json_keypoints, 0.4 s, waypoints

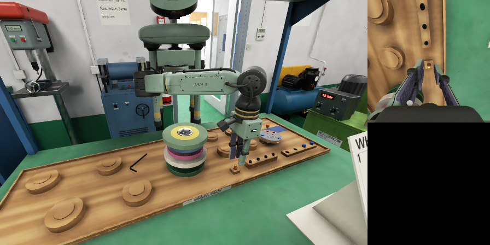R 756 181 70, 0 0 -100, 98 20 0, 24. Base. Camera 1175 -23 418, -89 6 -45, 7 100 -1
{"arm": {"points": [756.1, 181.6, 190.4, 734.4, 176.6, 70.4, 777.6, 185.5, 70.3]}, "base": [0.0, 0.0, 0.000]}

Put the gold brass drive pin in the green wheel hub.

{"arm": {"points": [756.0, 181.0, 162.8, 734.7, 176.6, 42.7, 777.9, 185.5, 42.9]}}
